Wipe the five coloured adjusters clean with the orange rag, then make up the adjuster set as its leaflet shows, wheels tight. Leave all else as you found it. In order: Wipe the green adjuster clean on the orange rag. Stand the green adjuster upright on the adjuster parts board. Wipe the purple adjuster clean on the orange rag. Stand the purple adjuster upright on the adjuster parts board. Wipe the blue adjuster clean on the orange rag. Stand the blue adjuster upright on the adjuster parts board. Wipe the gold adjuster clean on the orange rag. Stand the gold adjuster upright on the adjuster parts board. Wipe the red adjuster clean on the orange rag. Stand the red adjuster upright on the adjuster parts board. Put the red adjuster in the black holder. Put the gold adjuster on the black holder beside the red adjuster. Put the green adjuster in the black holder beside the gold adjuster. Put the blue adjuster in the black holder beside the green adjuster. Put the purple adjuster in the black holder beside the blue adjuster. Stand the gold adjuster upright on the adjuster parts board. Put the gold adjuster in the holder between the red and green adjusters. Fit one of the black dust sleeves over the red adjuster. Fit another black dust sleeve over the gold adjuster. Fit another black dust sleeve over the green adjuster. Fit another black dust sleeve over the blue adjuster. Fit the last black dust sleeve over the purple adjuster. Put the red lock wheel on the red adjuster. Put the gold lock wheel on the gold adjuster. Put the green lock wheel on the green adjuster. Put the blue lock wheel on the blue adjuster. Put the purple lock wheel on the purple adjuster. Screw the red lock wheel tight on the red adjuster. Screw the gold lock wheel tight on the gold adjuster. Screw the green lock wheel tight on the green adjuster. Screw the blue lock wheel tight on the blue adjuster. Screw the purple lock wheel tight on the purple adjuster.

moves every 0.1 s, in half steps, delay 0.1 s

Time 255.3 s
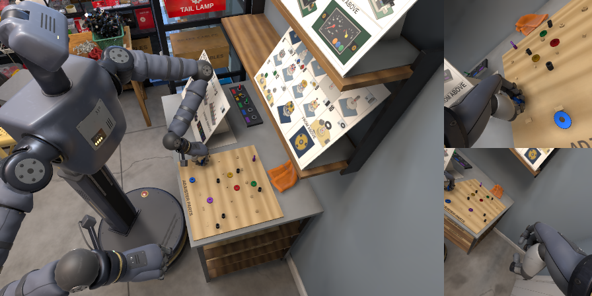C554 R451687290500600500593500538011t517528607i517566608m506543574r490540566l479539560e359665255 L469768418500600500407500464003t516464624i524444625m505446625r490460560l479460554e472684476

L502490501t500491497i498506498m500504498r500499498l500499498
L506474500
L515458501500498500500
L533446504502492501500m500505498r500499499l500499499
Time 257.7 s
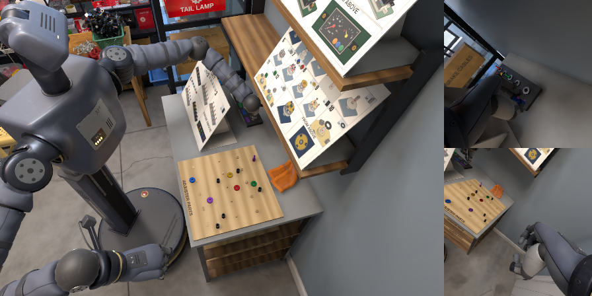C554 R451687290500600500593500538011t517528607i517566608m506543574r490540566l479539560e358665256 L529753482503600500499500400003t515463624i525445625m505447625r490458556l478459551e465668495

L507526596499454504500e507516486
L514528567498464506500
L510526542500476504500
L504518518502488501500
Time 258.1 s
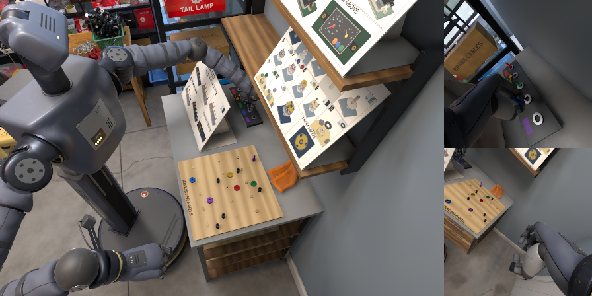C554 R451687290500600500593500538011t517528607i517566608m506543574r490540566l479539560e359665256 L530759501500600500528499404003t515463624i525445625m505447625r490458556l478459551e468673491

L500510506
L499504502500500500500
hold
hold
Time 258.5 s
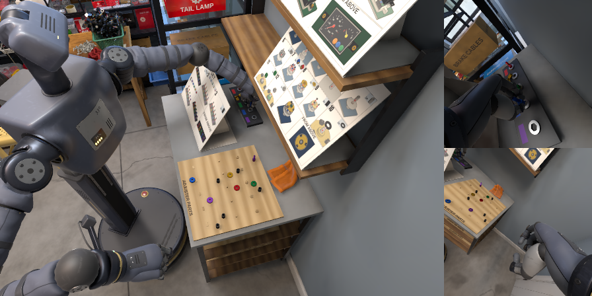C554 R451687290500600500593500538011t517528607i517566608m506543574r490540566l479539560e359665256 L530761502500600500531500405003t515463624i525445625m505447625r490458556l478459551e468674489

L501506498504502501500
L501510498508506501500
L500514500508506501500i497508497m501504498
L500514500
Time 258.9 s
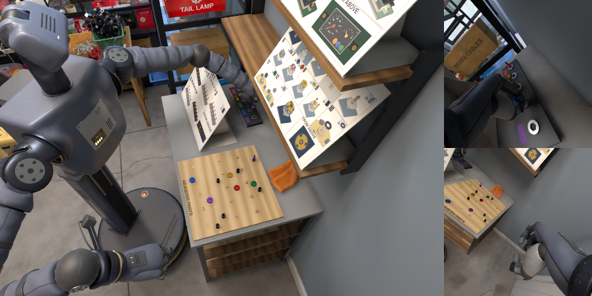C554 R451687290500600500593500538011t517528607i517566608m506543574r490540566l479539560e359665256 L530762502499600503529504404003t515463624i524445625m505446625r490458556l478459551e469675488

L500512500502500501500
L500508500
hold
hold
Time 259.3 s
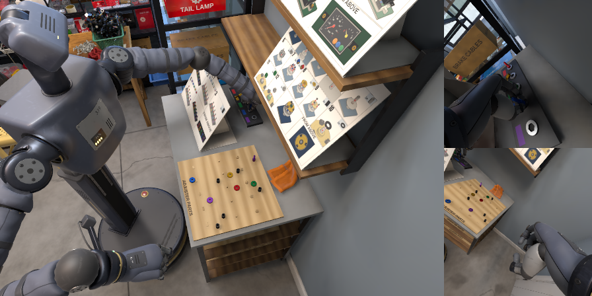C554 R451687290500600500593500538011t517528607i517566608m506543574r490540566l479539560e359665256 L530764502499600505529505404003t515464624i524444625m506446625r490458556l478459551e469676487

hold
L500502500
L500498500
L500490500
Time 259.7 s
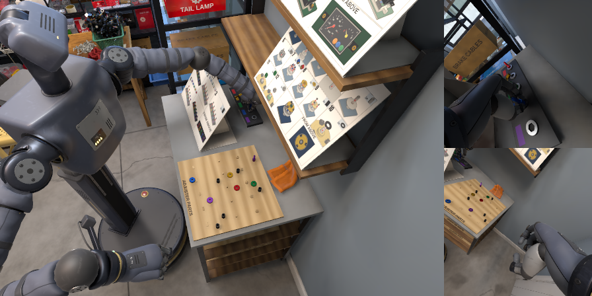C554 R451687290500600500593500538011t517528607i517566608m506543574r490540566l479539560e359665256 L530764502499600505529505404003t515464624i524444625m506446625r490458556l478459551e469676487

L499484502
L499484502
L500490500
L501494498
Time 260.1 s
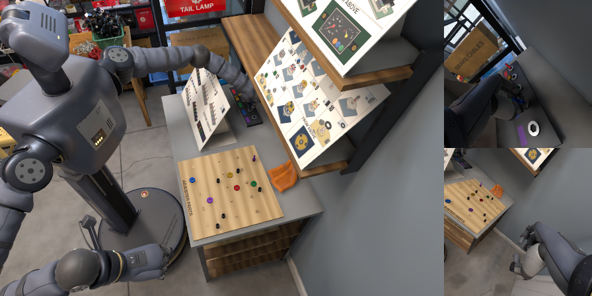C554 R451687290500600500593500538011t517528607i517566608m506543574r490540566l479539560e359665255 L530761502499600505529505404003t515464624i524444625m506446625r490458556l478459551e469675488

hold
L500500500
hold
hold
L500506500500500504500
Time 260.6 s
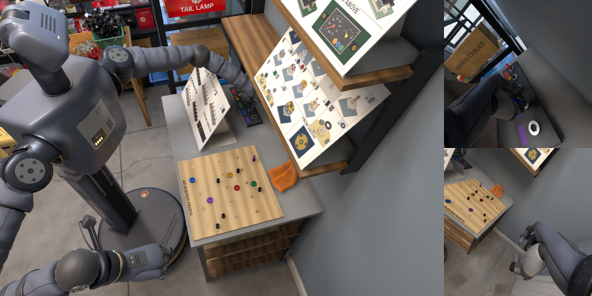C554 R451687290500600500593500538011t517528607i517566608m506543574r490540566l479539560e359665255 L530761502499600505529505404003t515464624i524444625m506446625r490458556l478459551e469674488

L501512498500500506500
L501514496500500504500
L500512500501500503500
L500512500
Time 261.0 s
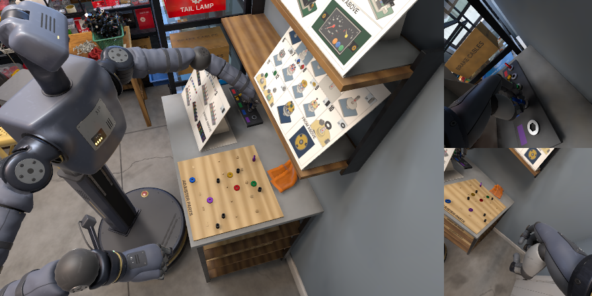C554 R451687290500600500593500538011t517528607i517566608m506543574r490540566l479539560e359665256 L530763502496600505528506404003t515464624i524444625m506446625r490458556l478459551e470677485

L500508500
L500506500
hold
L501504498
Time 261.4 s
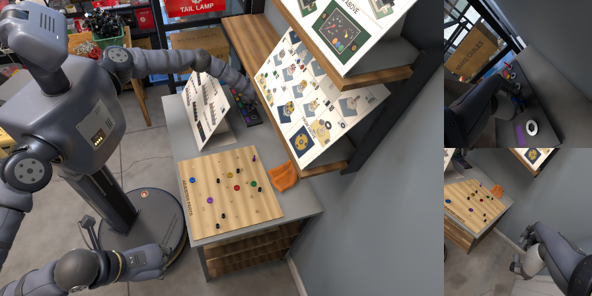C554 R451687290500600500593500538011t517528607i517566608m506543574r490540566l479539560e359665255 L530764502495600505529507404003t515464624i524444625m506446625r490458556l478459551e470677484

hold
Lt500494498i499506498m500503499
Lt500498500i500502500m500501500
Lt500501500i500499500m500499500
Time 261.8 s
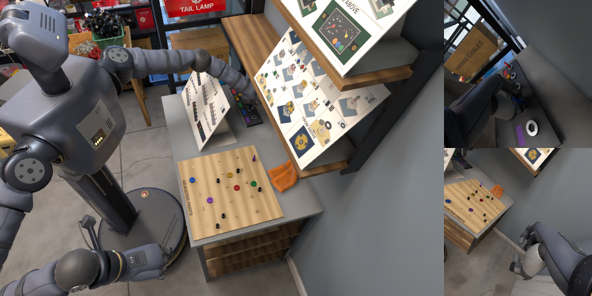C554 R451687290500600500593500538011t517528607i517566608m506543574r490540566l479539560e359665255 L530764502495600505528506404004t515464624i525444626m506446625r490458556l478459551e470677484

Lt500502500i499498500m500498500
Lt500503499i499497499m500497499
Lt500504500i499496500m500495500
L500500500t500507500i500492499m500489500r500501502l500501501
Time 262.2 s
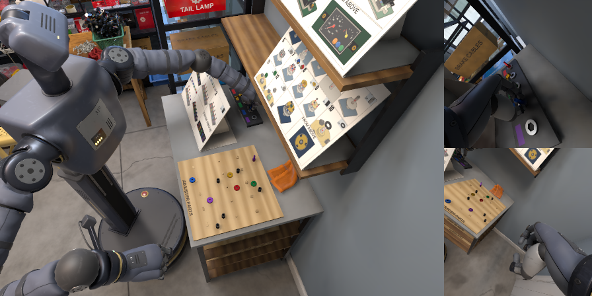C554 R451687290500600500593500538011t517528607i517566608m506543574r490540566l479539560e359665256 L530765502495600505528506404011t515467624i524440625m506442625r490458556l478459551e470678484

Li500493500r500502506l501502505
Lt500503500i500496500m500494500r500500505l500501504
Lm500499500r500501503l500501503
Li500501500r500500502l500500502
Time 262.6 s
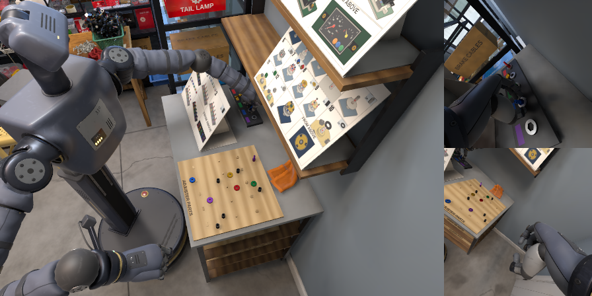C554 R451687290500600500593500538011t517528607i517566608m506543574r490540566l479539560e359665256 L530765502495600505528506404023t515472624i524434625m506434625r490459562l478460556e470678484

Lr500500502
Lr500500502l501500502
Lr500500502
Lr500500502l500500502
Lt500502500i500498500m500499500r500500502l500500502
L500496500
L500490500i500499500r500501501
L500480500
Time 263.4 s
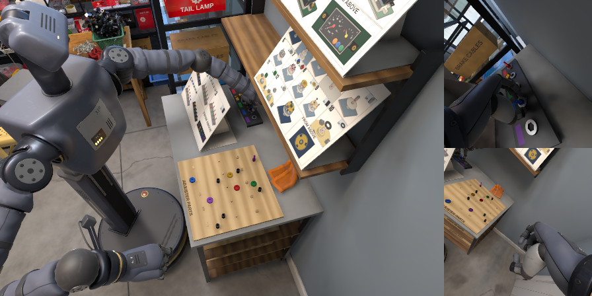C554 R451687290500600500593500538011t517528607i517566608m506543574r490540566l479539560e359665255 L530764502495600505528506404026t515474624i524433625m506433625r490459566l478461559e470677485

L500468500
L499460497500502500500
L495456496500506500500
L475460504501520496500e468458558
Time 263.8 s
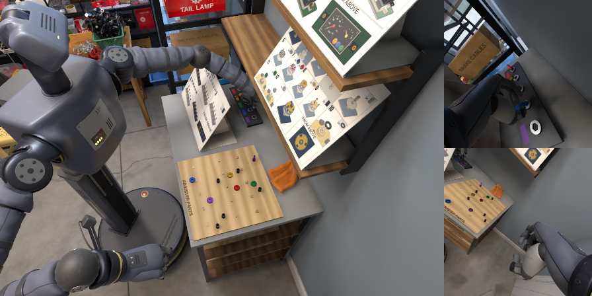C554 R451687290500600500593500538011t517528607i517566608m506543574r490540566l479539560e359665255 L530757502496600505527507404026t515474624i524433625m506433625r490460566l478461560e469672490

L459468506502532490500
L465482468499532491500
L486490416497528497500
L508496375496522500500
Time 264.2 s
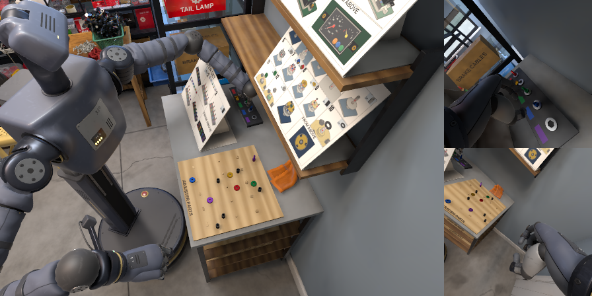C554 R450686291500600500593500538011t517528607i517566608m506543574r490540566l479539560e358665256 L524751498502600506507506400026t515474624i524433625m506433625r490460566l478461560e462666500

L516500357494520504500e543508448
L519500349494518504500e551512431
L518496351495518502500e552510423
L515500354494518504500
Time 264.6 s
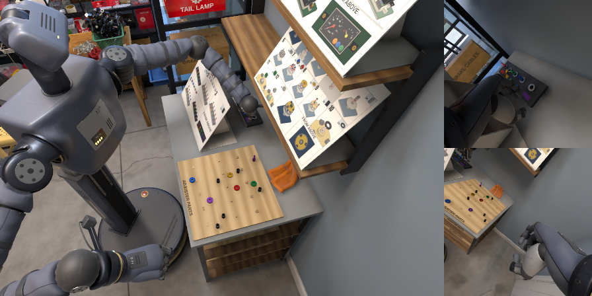C554 R451687290500600500593500538011t517528607i517566608m506543574r490540566l479539560e358665256 L527751467501600502493502400026t515474624i524433625m506433625r490460566l478461560e472669486

L514502356496518505500
L512512357497518503500
L510520367498520499500
L505522400499518497500e519516424
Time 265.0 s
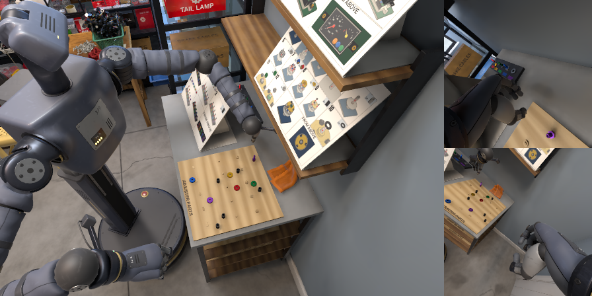C554 R451687290500600500593500538011t517528607i517566608m506543574r490540566l479539560e359665256 L530752437498600500479499402026t515474624i524433625m506433625r490460566l478461560e479674467

L500520436501512498500
L498514470501506498500
L498508489
hold
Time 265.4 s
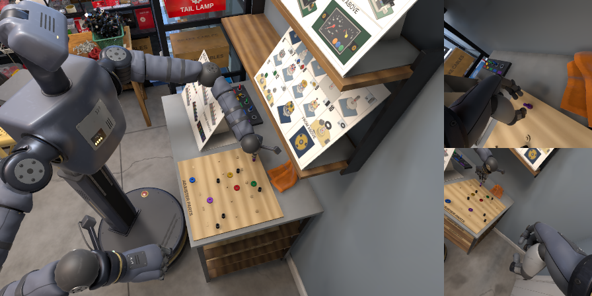C554 R451687290500600500593500538011t517528607i517566608m506543574r490540566l479539560e358665256 L530756424500600501472500404026t515474624i524433625m506433625r490460566l478461560e481675459

hold
hold
L499508502500502500500
L497518501500504500500
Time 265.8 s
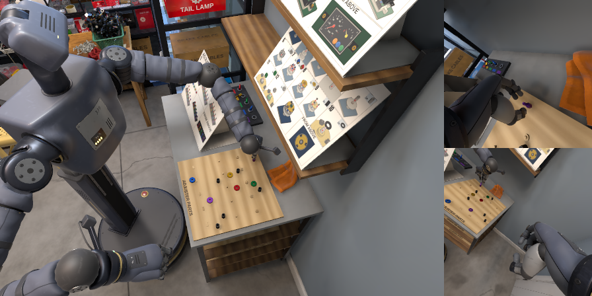C554 R451687290500600500593500538011t517528607i517566608m506543574r490540566l479539560e358665256 L530757424500600500471500404026t515474624i524433625m506433625r490460566l478461560e480676459

L497530501498504499500
L497538501498504499500
L497540501
L500536500
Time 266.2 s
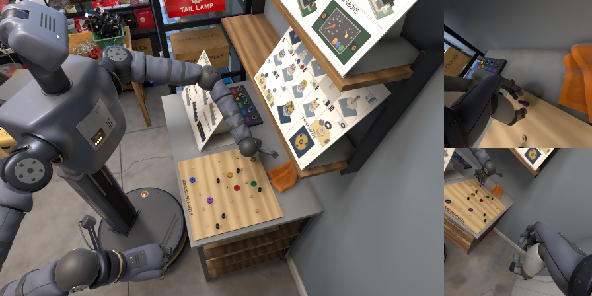C554 R451687290500600500593500538011t517528607i517566608m506543574r490540566l479539560e358665256 L530764424500600500469500405026t515474624i524433625m506433625r490460566l478461560e479679458

L500524500
L499512502
hold
L500502500
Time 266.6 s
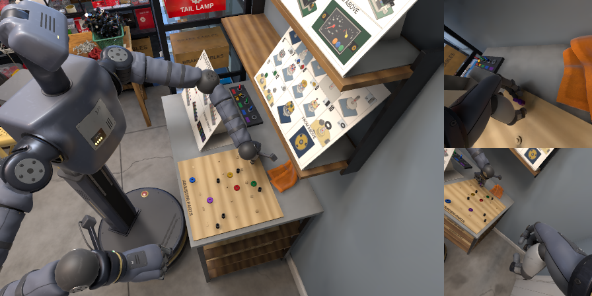C554 R451687290500600500593500538011t517528607i517566608m506543574r490540566l479539560e358665256 L530768424500600500469500405026t515474624i524433625m506433625r490460566l478461560e479681457

hold
hold
Lt500497500i500504500m500503500
Lt500496500m500504500
Li500505500m500504500
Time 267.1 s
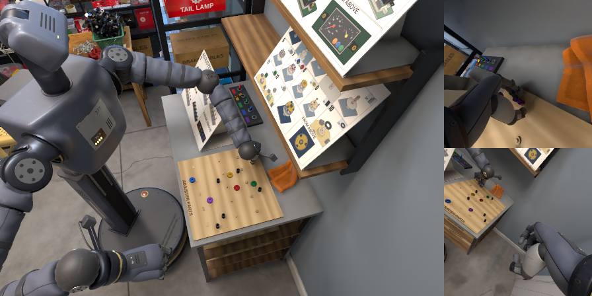C554 R451687290500600500593500538011t517528607i517566608m506543574r490540566l479539560e358665256 L530768424500600499469500405021t515472624i524436625m506435625r490460566l478461560e479682457

Lt500497500i500505500m500504500
Lt500497500i500505500m500504500
Li500505500m500504500
Lt500497500i500505500m500504500
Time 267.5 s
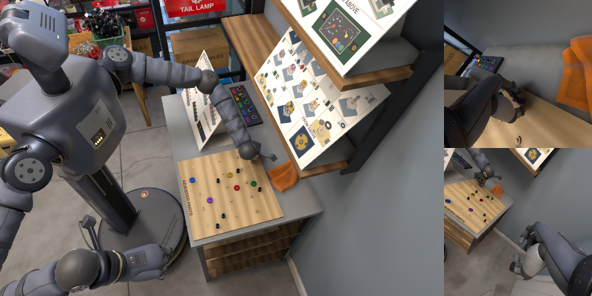C554 R451687290500600500593500538011t517528607i517566608m506543574r490540566l479539560e358665256 L530768424500600499469500405012t515468624i524442625m506440625r490460566l478461560e479682457

Lt500497500i500505500m500504500
Li500505500m500505500
Lt500501500i500504500m500501500
Lt500496499i499502499m500501499r500500499
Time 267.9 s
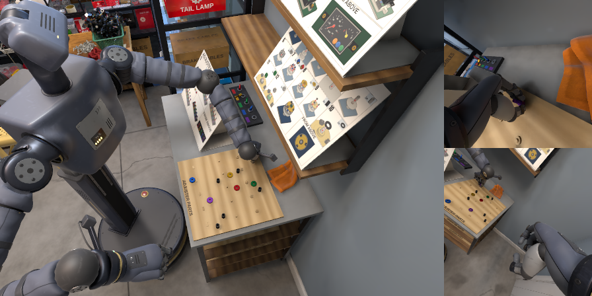C554 R451687290500600500593500538011t517528607i517566608m506543574r490540566l479539560e358665256 L530768424500600499469500405008t515468624i524446626m506444626r490460566l478461560e479682457

Lt501491497i499502498m500502498r500500497l501500498
Lt501488497i499503498m500504498
Lt501492498r500500497l501500497
Lt500492498r500500497
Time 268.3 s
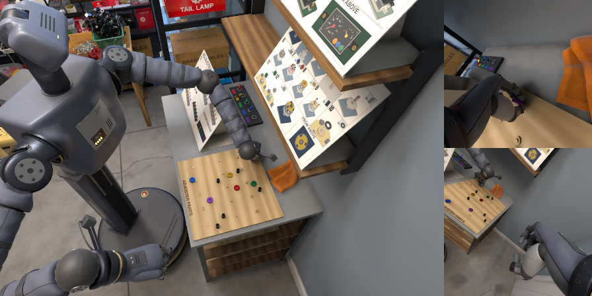C554 R451687290500600500593500538011t517528607i517566608m506543574r490540566l479539560e358665256 L530768424500600499469499405005t516465624i524446625m507443625r490460563l479461557e479682457

Lm499505498l501500498
Lr500500497l501500498
L500498500
L500496500t501491497i498506498m500505498r500499497l500500498
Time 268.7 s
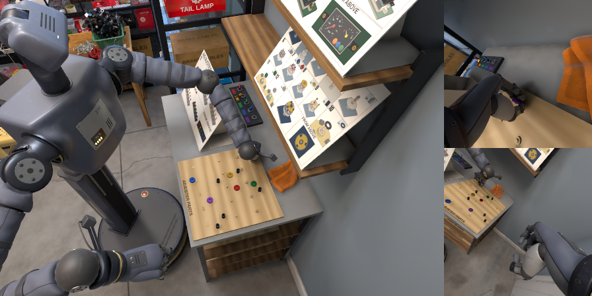C554 R451687290500600500593500538011t517528607i517566608m506543574r490540566l479539560e358665256 L530768424500600499469500405004t515465624i524446625m506444625r490460560l479460555e479682457

L501490503l500500498
L500476504r500499498l500500498
L502460511r500499498l500499498
L503444527499498502500e506462536
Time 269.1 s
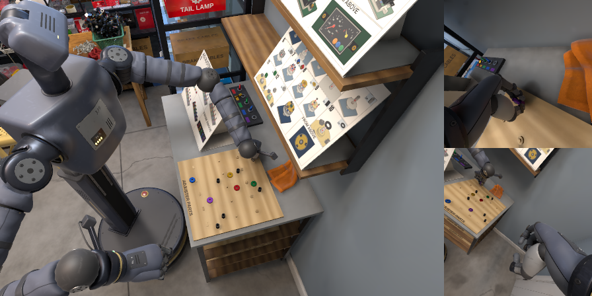C554 R451687290500600500593500538011t517528607i517566608m506543574r490540566l479539560e358665256 L530763425500600500469500405004t515464623i524446625m506444625r490459557l479460552e479679460

L503436544
L501446566500496500500r500499499l500499499
L498464587500494500500
L496482603498492499500
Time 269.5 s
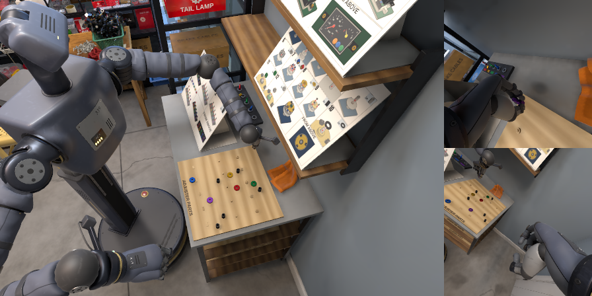C554 R451687290500600500593500538011t517528607i517566608m506543574r490540566l479539560e359665256 L530752439500600499471499404004t515464623i524446625m506444625r490458556l478459551e478672473

L498494610499486497500e471480573
L497502614501476498500e472486560
L497504614501468496500e473492550
L497508614501460496500e474496542
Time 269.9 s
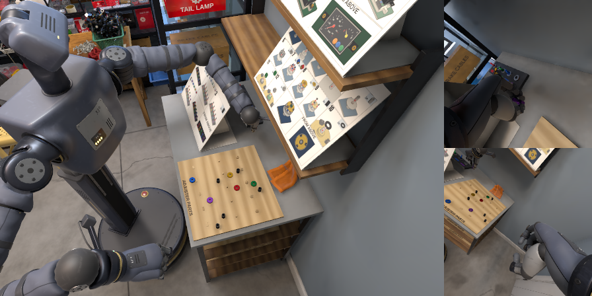C554 R451687290500600500593500538011t517528607i517566608m506543574r490540566l479539560e359665256 L530752462502600499487499401004t515464623i524446625m506444625r490458556l478459551e472669486

L500512609501454498500
L515520599501452503500
L527530589500454506500
L527530561500466504500
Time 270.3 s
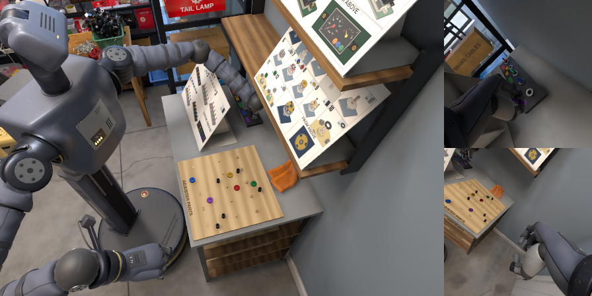C554 R451687290500600500593500538011t517528607i517566608m506543574r490540566l479539560e358665256 L532756484501600499521499402004t515464623i524446625m506444625r490458556l478459551e471672487

L514528537501478503500
L506518517
L502510507
hold
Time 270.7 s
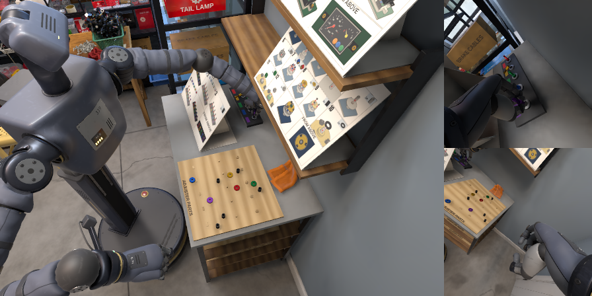C554 R451687290500600500593500538011t517528607i517566608m506543574r490540566l479539560e359665256 L534760489500600500531500405004t515464623i524446625m506444625r490458556l478459551e472676482

hold
hold
L500504500503500499500
L500508500
L501512498504500501500
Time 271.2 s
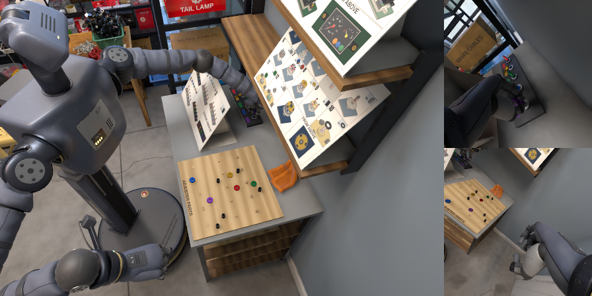C554 R451687290500600500593500538011t517528607i517566608m506543574r490540566l479539560e359665256 L534761489500600501531501405004t515464623i524446625m506444625r490458556l478459551e472676481

L503514499
L502514501503500499500
L502510501
L500508500
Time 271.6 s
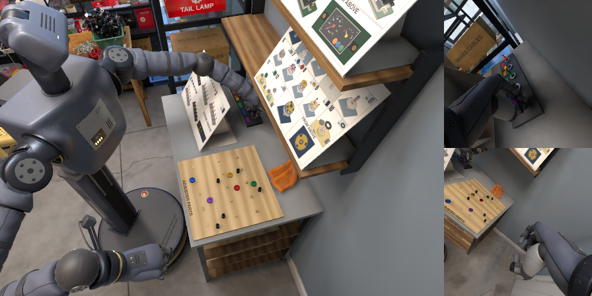C554 R451687290500600500593500538011t517528607i517566608m506543574r490540566l479539560e359665256 L535764490500600503531503405004t515464623i524446625m506444625r490458556l478459551e473678479

L500506500
hold
hold
Lt501493498i499504498m500504498r499499500
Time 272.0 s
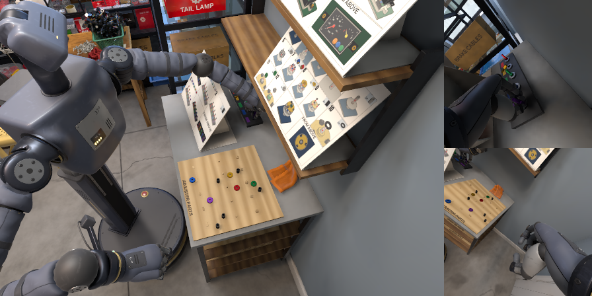C554 R451687290500600500593500538011t517528607i517566608m506543574r490540566l479539560e359665256 L534764490500600503531503405004t515464623i524446625m506444625r490458556l478459551e473678478

Lt500498500i500501500m500501500r500499500
Lt500501500i500499500m500499500r500501500
Lt500502500i500498500m500498500r500501500
Lt500503500i500497500m500496500
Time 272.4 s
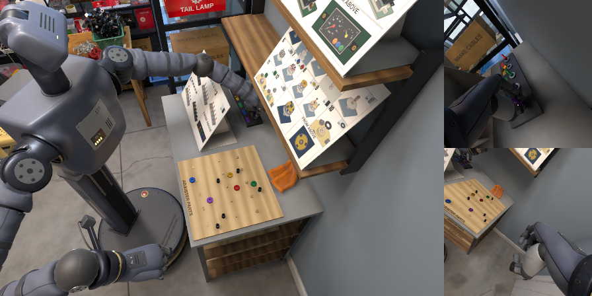C554 R451687290500600500593500538011t517528607i517566608m506543574r490540566l479539560e359665256 L535764490500600503531503405007t515466624i524445625m506443625r490458556l478459551e473679478

Lt500504500i500496500m500496500
Lt500507500i500489500m500492500r500501502l500500503
Lt500504500i500491500r500501506l500501503
Lm500496500r500501505l501502506
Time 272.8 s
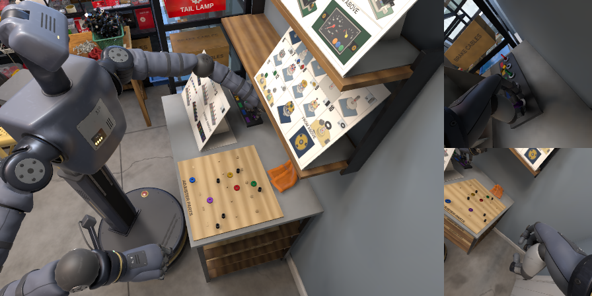C554 R451687290500600500593500538011t517528607i517566608m506543574r490540566l479539560e359665256 L535765489500600503531503405022t515472624i524436625m506435625r490459558l478459553e473679478

Ll500501504
Lr500500502
L500500500t500500501r500500502l500500502
Lr500500502
Lr500500502
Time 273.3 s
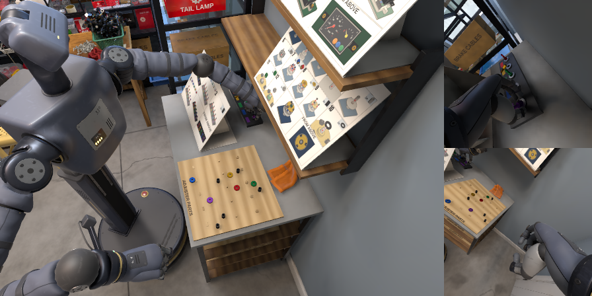C554 R451687290500600500593500538011t517528607i517566608m506543574r490540566l479539560e359665256 L535765489500600503531503405023t515472625i524434625m506434625r490460564l478460558e473679478

Lr500500502l501500501
L500500500500502500500t500504500i500496500m500496500r500500502
L498500499497512501500t500510500i500490500m500490501
L497498501496524500500r500500501
L497498501496536500500m500494500l500501501e482476542
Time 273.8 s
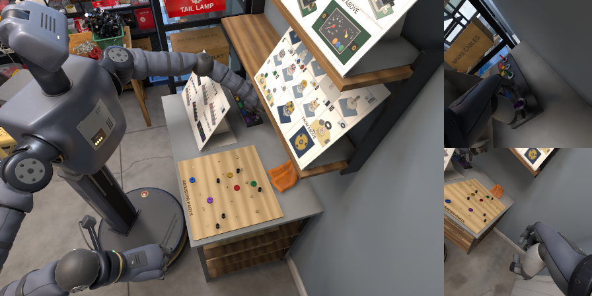C554 R451687290500600500593500538011t517528607i517566608m506543574r490540566l479539560e359665256 L535765489500600501522501402039t514480625i524426625m506426626r490460566l479460559e472678481

L496498500494548500500
L496496499494552500500
L496496499494550500500
L498492499493538502500
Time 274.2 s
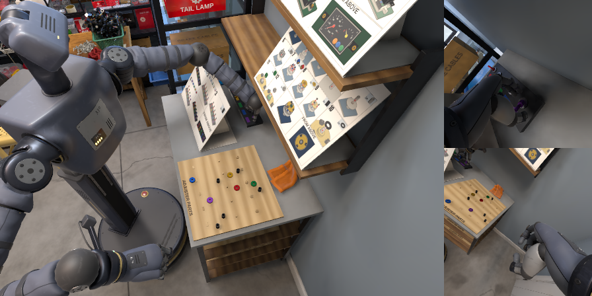C554 R451687290500600500593500538011t517528607i517566608m506543574r490540566l479539560e359665256 L534764489500600497486497401043t514482625i524424625m506424625r490460566l479461560e467673492

L499486502495524502500
L500486500496514500500
L501488498496508499500
hold
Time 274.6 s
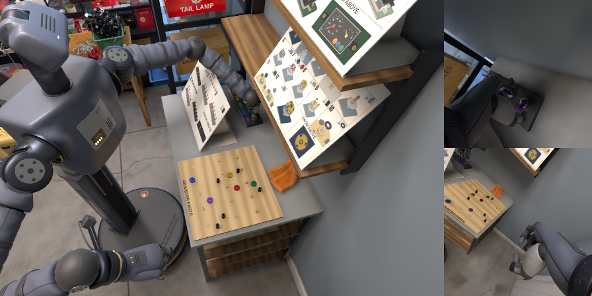C554 R451687290500600500593500538011t517528607i517566608m506543574r490540566l479539560e359665256 L534762489498600494474494404043t514482625i524424625m506424625r490460566l479461560e464670496

hold
hold
L501500503t501493500i500504500m500504500
L502500505t501492500i500505500m500505500
L502500505i500505500
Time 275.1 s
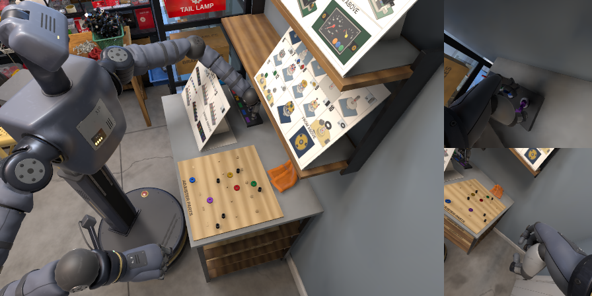C554 R451687290500600500593500538011t517528607i517566608m506543574r490540566l479539560e359665255 L534761489499600494473494404038t515479625i524426625m506426625r490460566l479461560e464670496

Lt500495500i500505500m500505500
Lt500495500i500505500m500505500
Lt500495500i500505500m500505500
Lt500495500i500505500m500505500
